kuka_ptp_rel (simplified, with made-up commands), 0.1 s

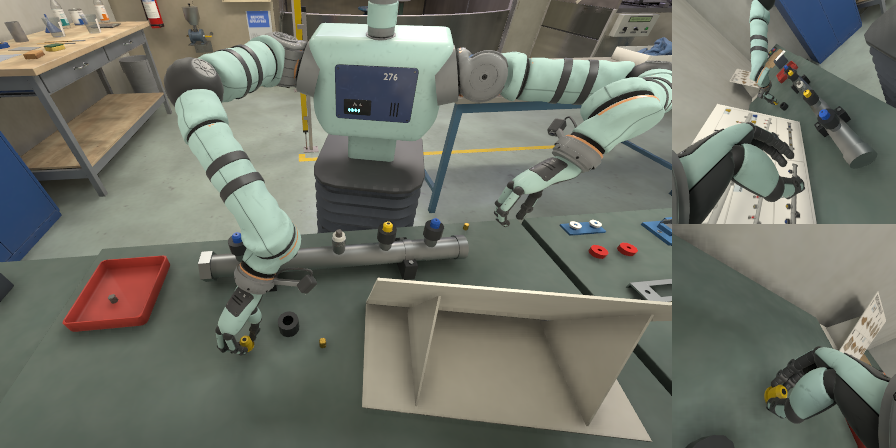R joints 100 35 -114 76 -133 70 -89, 627 -155 30, -1 0 -100, 85 -53 0, 11, tips 12 26 104, 21 49 106, 5 51 106. L joints 24 92 -9 125 127 -69 -3, 396 279 189, 0 0 -100, -50 87 0, 25, tips 13 -21 105, 20 -58 106, 6 -58 106. Torso joints 235. Base. Camera 860 45 528, -75 -13 -65, -18 98 0

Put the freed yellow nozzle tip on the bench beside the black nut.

R: PTP_REL {A1 -0.44, A2 -0.30, A3 -0.04, A4 -0.53, A5 -0.13, A6 -0.30, A7 0.14}
R: GRIP(0.0)
L: GRIP(24.4)
